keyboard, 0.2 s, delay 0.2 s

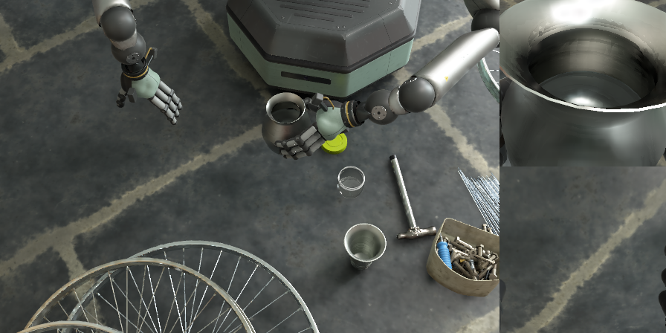R -332 1362 968, 0 100 0, 97 0 -25, 126, tips 0 -75 145, 23 74 147, 0 74 147, -23 74 147. L 18 1315 862, -88 46 10, 13 4 99, 112, tips 0 67 146, 23 -57 147, 0 -63 147, -23 -59 147. Camera 1587, -5 86 50, 100 6 0

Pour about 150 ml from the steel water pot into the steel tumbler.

L> d29 f4 s34 k2 q2 l1 x15
